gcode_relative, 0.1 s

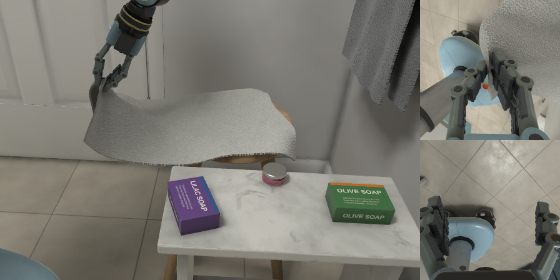R 628 -242 697, -1 0 -100, 0 -100 0, 104. L -82 476 566, -33 -37 -87, 52 69 -50, 4. Camera 645 97 955, -60 58 -56, 68 73 4

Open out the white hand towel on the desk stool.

T2 G91 G1 X0.0 Y0.0 Z0.0 A0.0 B0.0 C0.0 S0.0
